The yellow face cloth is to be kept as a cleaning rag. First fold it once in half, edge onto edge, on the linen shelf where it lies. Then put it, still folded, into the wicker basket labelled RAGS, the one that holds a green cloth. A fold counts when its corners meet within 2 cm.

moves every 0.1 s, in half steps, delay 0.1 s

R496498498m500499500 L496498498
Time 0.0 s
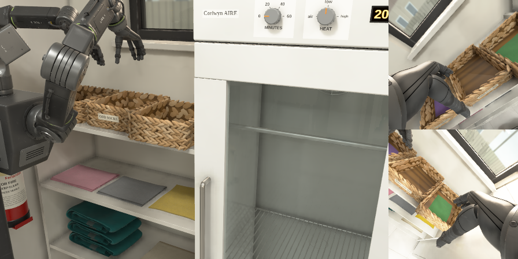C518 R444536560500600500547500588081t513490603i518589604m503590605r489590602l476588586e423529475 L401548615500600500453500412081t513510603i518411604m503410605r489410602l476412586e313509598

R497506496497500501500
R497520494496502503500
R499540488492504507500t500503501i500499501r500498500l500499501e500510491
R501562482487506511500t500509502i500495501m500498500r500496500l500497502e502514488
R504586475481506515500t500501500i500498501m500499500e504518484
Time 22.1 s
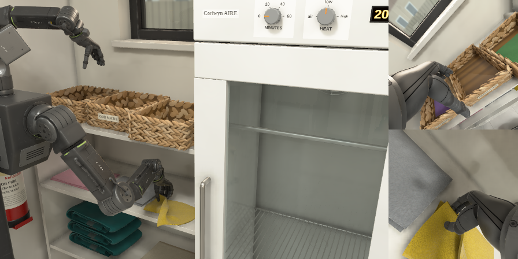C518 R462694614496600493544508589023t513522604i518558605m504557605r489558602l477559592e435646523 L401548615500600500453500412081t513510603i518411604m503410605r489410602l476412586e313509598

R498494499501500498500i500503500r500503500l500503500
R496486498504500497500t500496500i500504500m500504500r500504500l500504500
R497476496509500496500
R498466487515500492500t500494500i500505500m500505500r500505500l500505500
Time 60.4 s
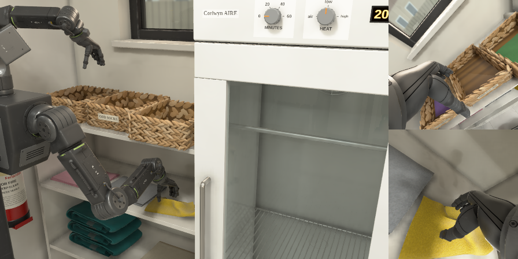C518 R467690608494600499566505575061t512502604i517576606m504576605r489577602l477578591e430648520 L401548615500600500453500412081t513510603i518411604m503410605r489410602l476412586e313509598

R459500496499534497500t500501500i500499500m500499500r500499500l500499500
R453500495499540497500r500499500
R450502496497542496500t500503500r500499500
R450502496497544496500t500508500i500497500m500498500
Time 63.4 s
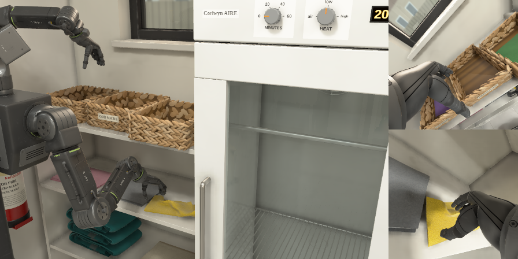C518 R455685604509599506582490556057t512505604i518574605m503575606r489574602l477576591e416653514 L401548615500600500453500412081t513510603i518411604m503410605r489410602l476412586e313509598

R493500501499504502500
R490504501497510505500
R486510506495518509500
R483516507493524512500
R482520508492526514500e465512547
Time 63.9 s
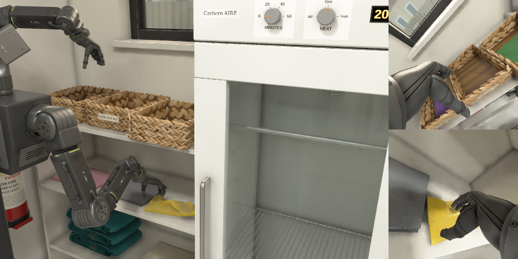C518 R454686604507600505584492553057t512505604i518574605m503575606r489574602l477576591e415654517 L401548615500600500453500412081t513510603i518411604m503410605r489410602l476412586e313509598

R480524507492526514500e463510548
R484526505493520512500e468508538
R487528502495514509500
R493530501
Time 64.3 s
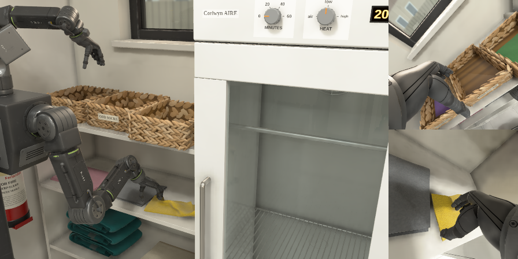C518 R451690606498600500592502539057t512505604i518574605m503575606r489574602l477576591e409656524 L400548615500600500453500412081t513510603i518411604m503410605r489410602l476412586e313509598

R496528500
R498524499499500502500
R499516497i500501500
R498510492500502500500
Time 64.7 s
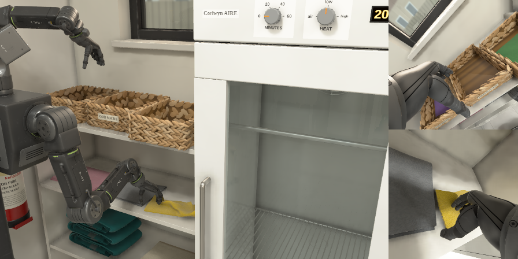C518 R450695606496600498593505536057t512505604i518574605m503575606r489574602l477576591e407656525 L400548615500600500453500412081t513510603i518411604m503410605r489410602l476412586e313509598

R495504484501506498500t500499500m500501500r500501500l500501500
R490502467502510496500i500501500
R488502455500514496500t500498500i500502500m499501500r500502500l500501499
R486504447501516494500
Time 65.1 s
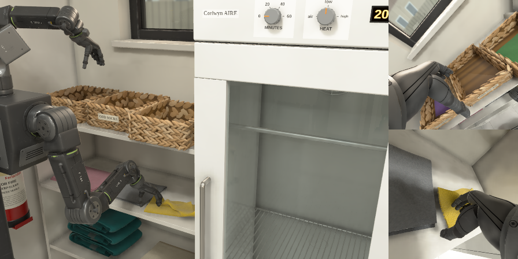C518 R450696604496600499594504534058t512504604i518575605m504576605r489575602l477576591e406657523 L400548615500600500453500412081t513510603i518411604m503410605r489410602l476412586e313509598

R485504444502516492500t500498500l500502499
R483506448503514486500i500501500
R484508453505510478500
R487512461507506470500
